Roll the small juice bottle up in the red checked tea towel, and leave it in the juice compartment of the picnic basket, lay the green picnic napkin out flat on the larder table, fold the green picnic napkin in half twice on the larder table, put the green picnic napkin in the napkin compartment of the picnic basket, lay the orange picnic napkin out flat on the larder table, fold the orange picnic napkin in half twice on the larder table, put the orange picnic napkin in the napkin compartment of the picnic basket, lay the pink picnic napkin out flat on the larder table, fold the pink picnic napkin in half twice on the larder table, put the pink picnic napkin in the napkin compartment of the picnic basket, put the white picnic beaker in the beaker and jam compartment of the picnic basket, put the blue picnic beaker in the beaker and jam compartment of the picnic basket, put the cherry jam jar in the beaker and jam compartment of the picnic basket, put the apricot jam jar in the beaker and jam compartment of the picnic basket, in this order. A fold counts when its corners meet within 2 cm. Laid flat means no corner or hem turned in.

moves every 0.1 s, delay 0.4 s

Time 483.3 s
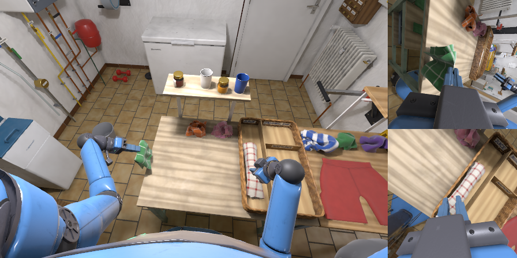C553 R566672326491591541574479564018e551652232 L430690361576562517564424493002e429646284 E506554

hold
hold
B500495500
B500486500
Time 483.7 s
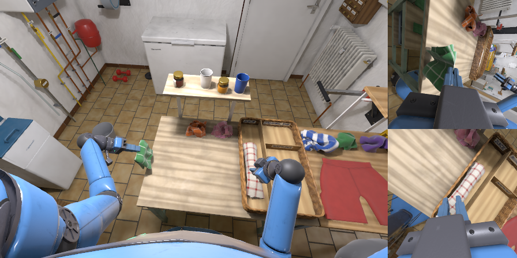C553 R566672326491591541574479564018e551652232 L430690361576562517564424493002e429646284 E506554

L502499499 B500475500
B501465500
B501457500
B501450500
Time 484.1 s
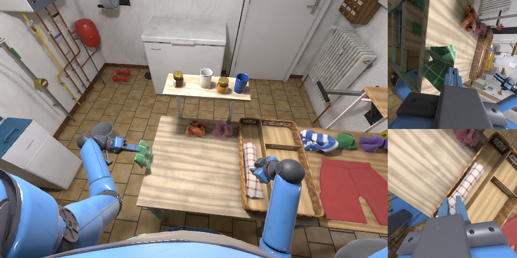C553 R567672326491591541574478564018e553652231 L431691361577562517564423493002e431646284 E506554

B500446500
B501444500
B501444500
B501446500
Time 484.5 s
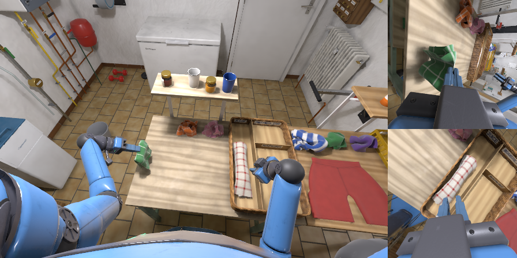C553 R566672326491591541574478564018e549652232 L431690361576562517564423493002e426646284 E506554

B500450500
B500456500
B500463500
B501472500
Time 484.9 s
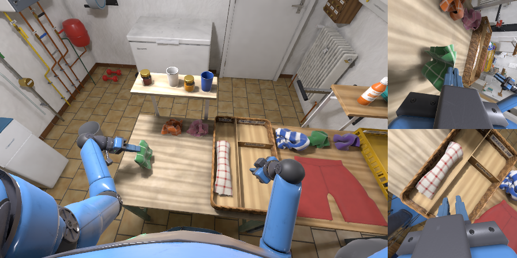C553 R566672326491591541574479564018e548652232 L431690361576562517564424493002e426646284 E506554

B501483500
B500493500
hold
hold
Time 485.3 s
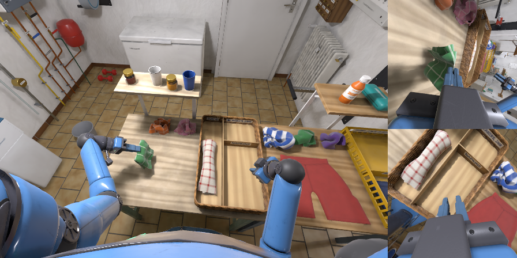C553 R565672326490591541574479564018e548652232 L430690361576563517564424493002e426646284 E506554

hold
hold
hold
hold
